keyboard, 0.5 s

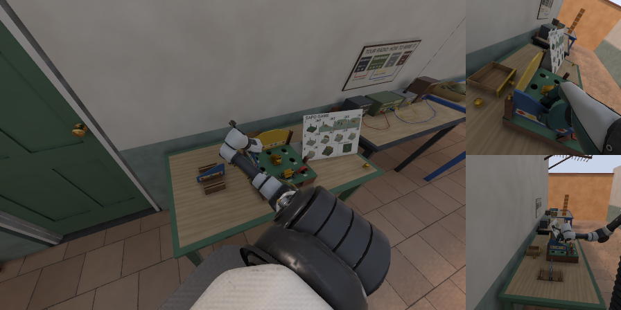R 100 595 602, -4 96 29, 94 -6 32, 0, tips 15 40 125, 24 55 125, 7 55 126, -10 42 57, -21 38 54. Base. Head -46 46. Camera 784, 0 72 69, 100 0 0

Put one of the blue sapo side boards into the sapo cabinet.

> a2 f32 k1 l1
